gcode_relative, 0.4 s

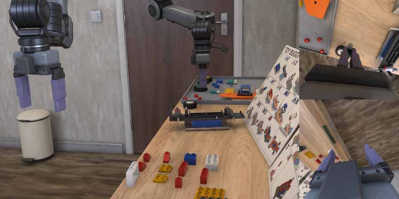R 358 -524 984, 0 0 -100, -94 -34 0, 94. L 199 242 869, 0 0 -100, 65 -76 0, 13. Base. Camera 1164 -918 1207, -72 65 -25, 68 73 -5

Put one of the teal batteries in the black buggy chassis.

T2 G91 G1 X83.5 Y-78.1 Z-4.3 A0.1 B0.0 C2.3 S5.8
